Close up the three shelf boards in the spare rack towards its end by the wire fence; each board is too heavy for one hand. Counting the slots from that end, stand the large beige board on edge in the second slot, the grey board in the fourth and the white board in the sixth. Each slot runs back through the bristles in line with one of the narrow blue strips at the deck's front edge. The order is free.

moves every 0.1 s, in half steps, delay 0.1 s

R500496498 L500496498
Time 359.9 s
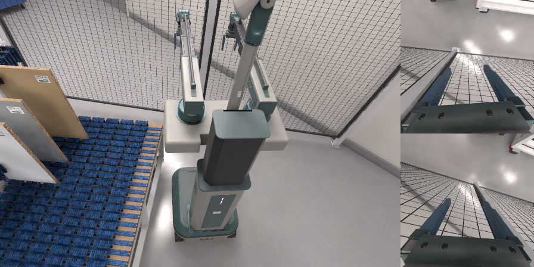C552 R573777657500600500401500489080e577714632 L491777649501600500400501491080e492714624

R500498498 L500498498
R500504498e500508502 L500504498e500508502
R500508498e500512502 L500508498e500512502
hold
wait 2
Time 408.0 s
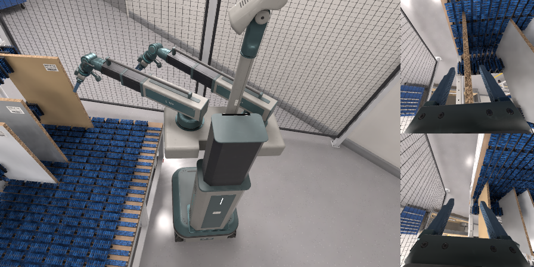C552 R418777572442581506490501400064e476726555 L341780535450586506489500401060e396726518

R573506523523476489500 L497448417504500536500
R571506523523474489500 L493448416503500533500
R568506524523474489500 L482466410501500521500
R568504524522476487500 L470486401501500506500
R569504522522476487500 L461496394
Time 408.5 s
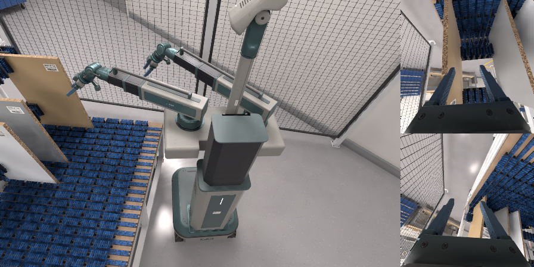C552 R436779579448585511514521403064e489726557 L338771513430571508489500401060e404726498

R569504522522476487500 L461500394500500498500
R569504522522474487500 L463500395499500498500
R569504522522474487500 L463500395
R569504522522476487500 L463500393499498498500
R569502522522476487500 L463500393
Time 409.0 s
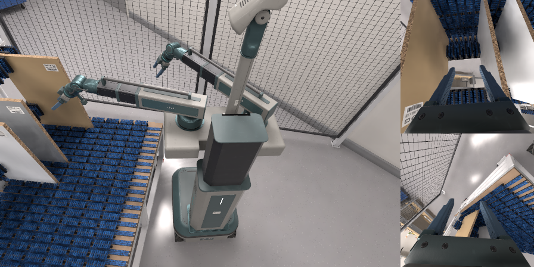C552 R453781585456588517538536415064e501726558 L327772486432573508489501401060e393726476

R567502520522476487500 L463500395500500498500
R567502520522476487500 L465500402500500498500
R567500520522476487500 L478500435
R567498520520476484500
R567498520520476484500
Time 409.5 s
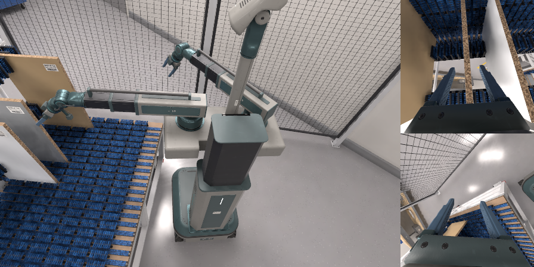C552 R471782590462589525560544434064e513726557 L318773464433574508489501401060e385726460

R563498519520474484500
R561496518520474484500
R564496517520476484500
R562496514518476484500
R558494514518478484500
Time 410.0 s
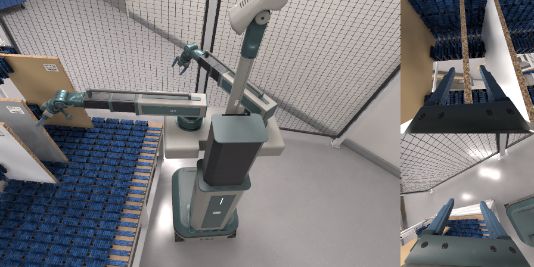C552 R487782595468589533579544458064e524726556 L318773465433574508489501401060e385726460

R537496509512486491500 L502496499
R516496504
hold
R502498500500500500500
hold
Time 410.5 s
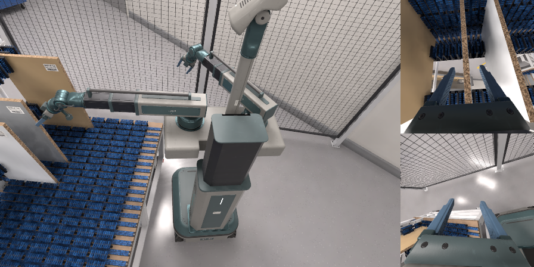C552 R493781597470588537585542468064e528726555 L319772465433574508489501401060e385726460

hold
L472500504499500498490
L443504507499500496485
L416508509499500494500
L416508507500500492500
L445504506
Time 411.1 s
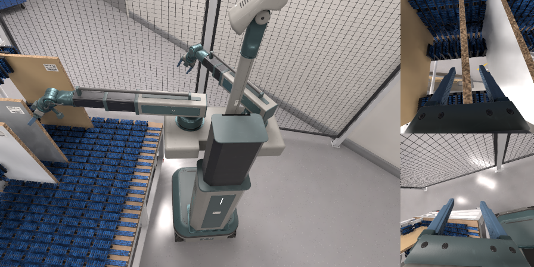C552 R493781597470588536585542468064e528726555 L303775466437577507489501401045e368726462

L481498502
L502494500
L504494499500500500460
L502496500500500500460
L502496500500500500469
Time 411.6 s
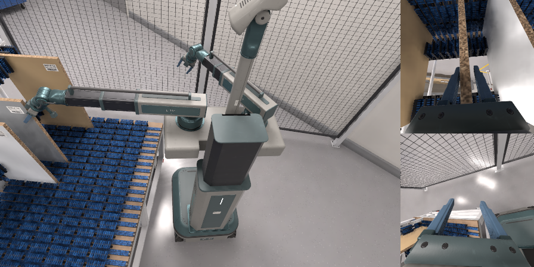C552 R493781597470588536585542468064e528726555 L301775467437578507489501401019e365726462

hold
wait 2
R495506470487496501516 L507494497500500502500
R489514440472492504500 L515492495
R487514425466490504500 L528490494499498504500
R489508425466490504500 L538488494499498506500
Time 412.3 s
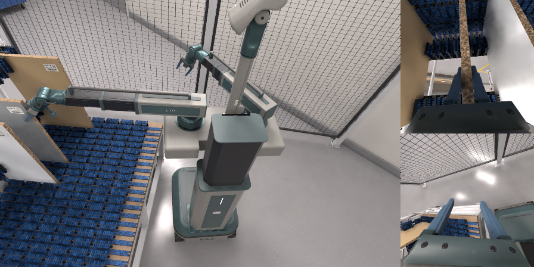C552 R491783589468592524586539466064e527726555 L302775467437577508489501401019e367726462

R491504424466488504500 L549486493
R493498424466488504500 L555486492501500506500
R493494422466490506500 L564484490500498508500
R496490429468490505500 L572484492500500508500
R498492454479492503500 L580482490500500508500
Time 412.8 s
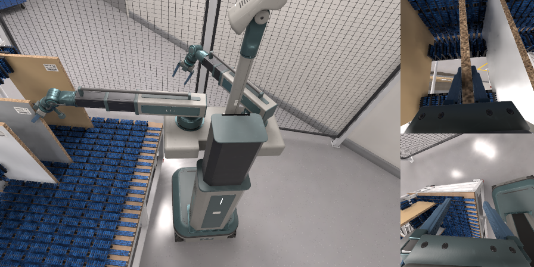C552 R488784570463593493587532464080e528726554 L313773466434575508489501401019e382726461

L587482489500498508500
L591482488500498510500
L591482490500500510500
L589482490500500508500
R502496499 L587482489500498508500
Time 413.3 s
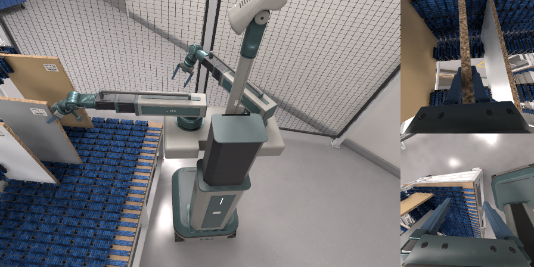C552 R488784566463592486588530464080e527726555 L334771463429570509489501401019e406726459

L576484491501498506500
L565484493501500506500
L548486495
L536488494499498504500
L521490497499498504500
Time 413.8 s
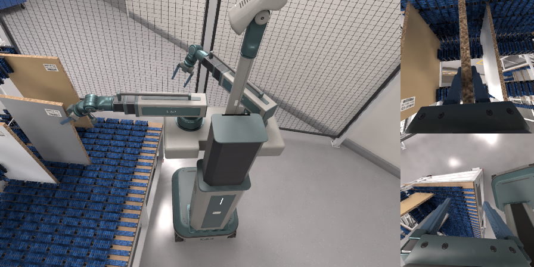C552 R488784566463592487588530464080e527726555 L349769462427568509489501401019e420726458

hold
hold
hold
L504496499500500500500
hold
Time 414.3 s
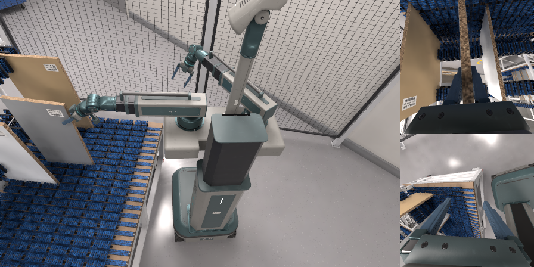C552 R488783566463592487588530464080e527726555 L350768462427568509489501401019e421726458

hold
hold
L506496499500500500525
hold
hold
L506494499
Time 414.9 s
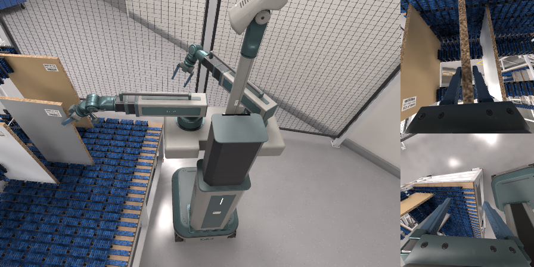C552 R488783566463592487588530464080e527726555 L350769462427568509489501401040e421726458

hold
hold
hold
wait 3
R502492500 L502492499
R502482500e502484500 L502480499e500484500
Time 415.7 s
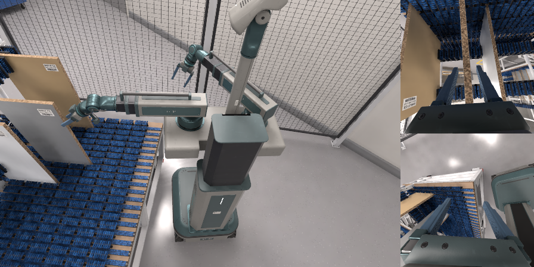C552 R488783566463592487588530464080e527725555 L350768462427568509489501401044e421725458

R502468499e502470500 L502466500e500470500
R504454499e502460499 L502452500e502460500
R502444499e506454501 L502442500e506454499
R502438500e508454502 L502436499e508454500
R502438500e506454501 L502438499e506454499
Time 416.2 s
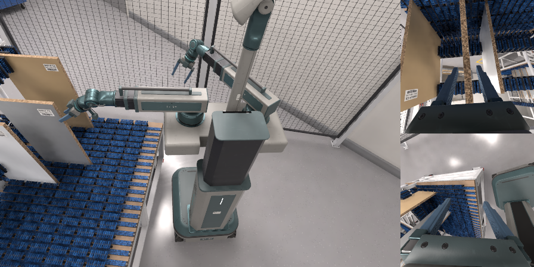C552 R488773566462591486588531464080e528715555 L350757462426567509489501401044e421715458

R502442500e502454500 L502444499e502454500
R502442499e500454500 L502444500e502454500
R502444499e500454498 L502446500e502454500
R502442499e502454500 L504442499e504454501
R502442499e502454500 L504444499e502454500
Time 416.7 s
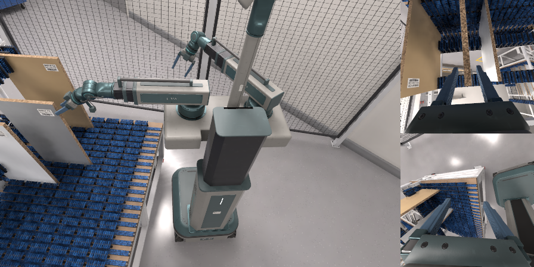C552 R488760566461591486588531464080e528703555 L350744462426566509489501401044e422703458

R502442500e502454500 L502444499e502454500
R502448500e498454500 L502450500e498454501
R502458500e494458499 L502460500e494458501
R502474499e495474497 L502476500e496474501
L502490499500500500500
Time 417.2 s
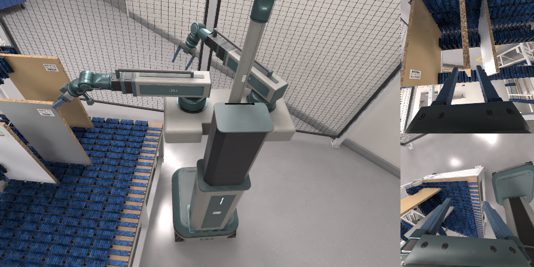C552 R488749566463592487588530464080e527692555 L350734462427568509489501401044e421692458

hold
hold
hold
L500514500498500489500
L498530500499500479500
L496536499498500475500
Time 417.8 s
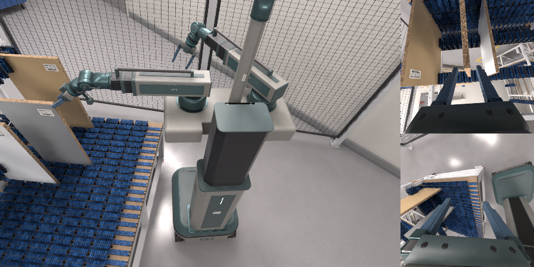C552 R488750566463592487588530464080e527692555 L350737462430571508489501401044e417692458

L498534500498500475500
L500534500498500473500
L500532500498500473500
L500528500496500472500
L500526500496498474500
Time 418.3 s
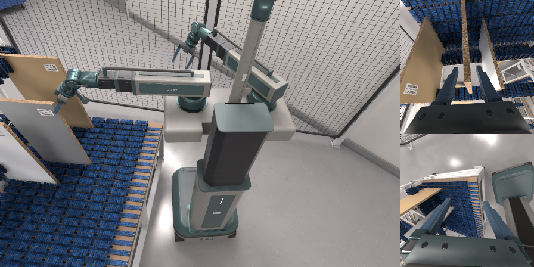C552 R488750566463592487588530464080e527692555 L349746462449586507489501401044e404692459

L500522500498500473500
L494520501498500473500
L467518503498500473500
L437516506498500475500
L421512506498500475500
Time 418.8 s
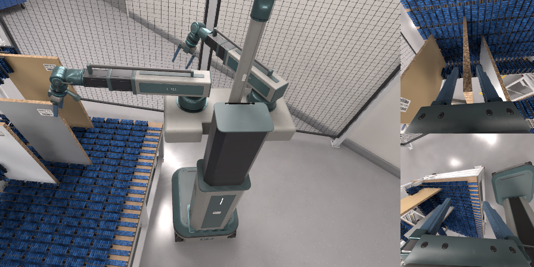C552 R488750566463592487588530464080e527692555 L344752462471596504489501401044e384692460

L418510508498500475500
L410504508498500483500
L397498509
L393496510
L391496512500500500500
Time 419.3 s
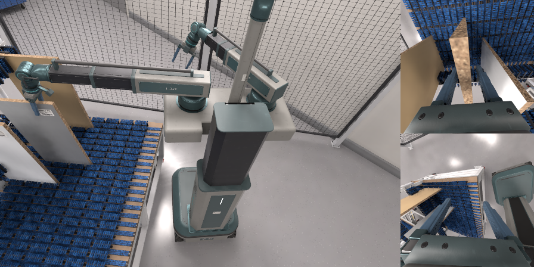C552 R488750566463592487588530464080e527692555 L319754465486599502489501401044e351692463

L391496512
L391496510
L391496510500500500500
L399496510
L437496506
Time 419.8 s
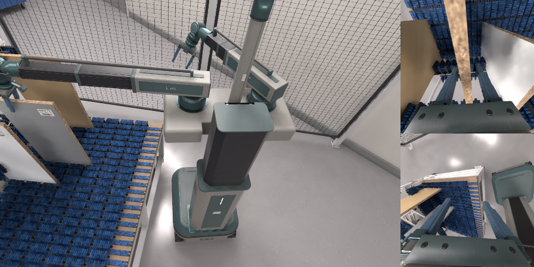C552 R488750566463592487588530464080e527692555 L290754468487599502489501401044e321692466

hold
hold
L504494499500500500460
L502496499500500500460
L500496498500500500460
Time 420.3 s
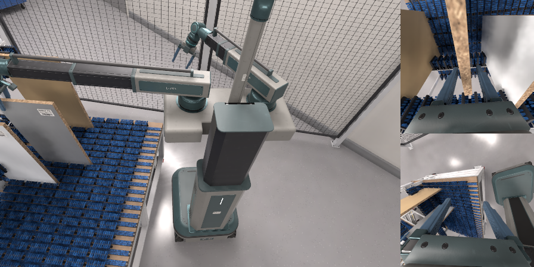C552 R488750566463592487588530464080e528692555 L285754468487599502489501401044e318692466

hold
hold
L502496500500500500471
hold
hold
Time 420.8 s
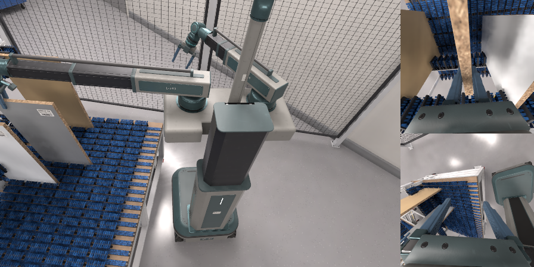C552 R488750566463592487588530464080e527692555 L285754469487599502489501401019e318692466

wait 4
L507494497500498502500
L513494497501498504500
L521492497501500506500
L532492495500500508500
L540490495502500511500
L547490492502500511500
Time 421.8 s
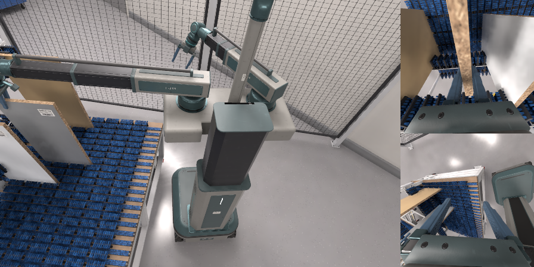C552 R488750566463592487588530464080e528692555 L287754468482598503489501401018e325692465

L553490494502500511500
L555490494502498511500
L555490494502498511500
L551490493500500508500
L543492493501500506500
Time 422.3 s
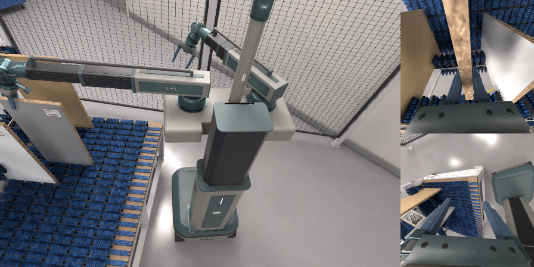C552 R488750566463592487588530464080e528692555 L298753467474596504489501401018e341692464

L534492496501500506500
hold
hold
L511496498
hold
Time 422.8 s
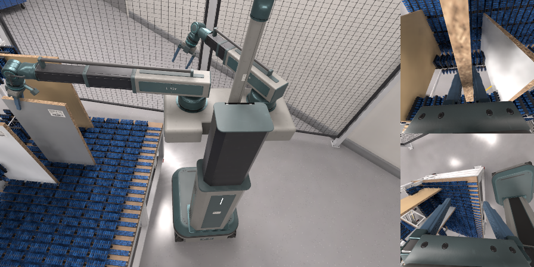C552 R488750566463592487588530464080e527692555 L302752467470595504489501401018e346692463

L511496498500500498500
L506502499498500489500
L500508500499500479500
L496508501498500475500
L494506501498498475500
L494502501497498477500
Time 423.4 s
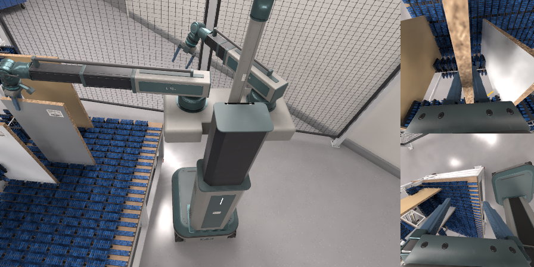C552 R488750566463592487588530464080e528692555 L300754467482598503489501401019e335692464

L492500500499500479500
L496496499499500487500
hold
hold
L506492499497498493500
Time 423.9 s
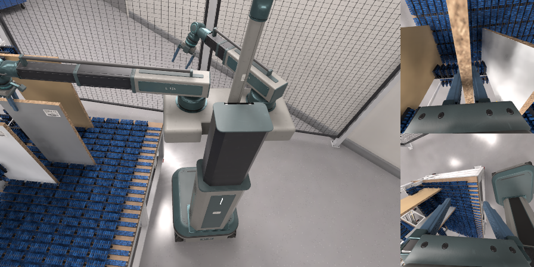C552 R488750566463592487588530464080e528692555 L298755467493600502489501401019e328692465

L506494501496498491514
L506494499496498491509
L507494497
hold
L498494500500498502500
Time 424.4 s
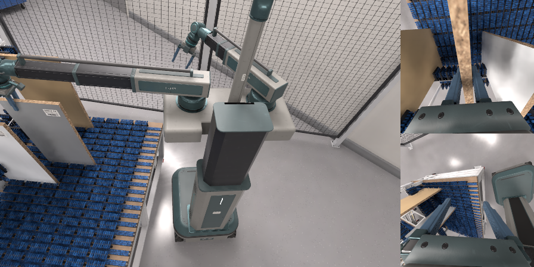C552 R488750566463592487588530464080e528692555 L299755467498600500490500401027e326692466

L469496503500500510500
L439494506502500519500
L422490509502500525500
L424488507502500527500
L452488503502500519500
